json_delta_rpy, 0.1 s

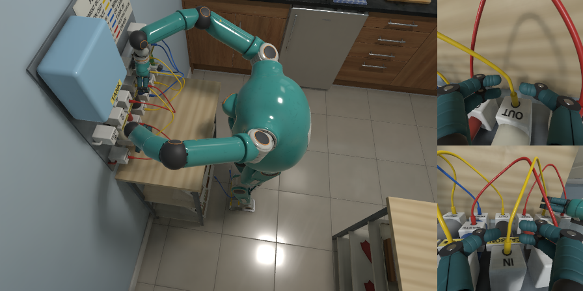R 541 -22 1150, 7 14 -99, -13 98 13, 26, tips 0 -22 129, 12 21 131, -12 21 131. L 540 154 973, 13 -34 -93, 20 93 -31, 26, tips 0 22 129, 12 -21 130, -12 -21 130. Base. Camera 94 749 2109, 7 -48 -88, -99 -15 0

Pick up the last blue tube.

{"right": {"position": {"x": -5.8, "y": -2.8, "z": 10.7}, "rotation": {"roll": -0.3, "pitch": 0.1, "yaw": 0.0}}, "left": {"position": {"x": -4.2, "y": 3.7, "z": 9.3}, "rotation": {"roll": 0.3, "pitch": 0.2, "yaw": -0.2}}}
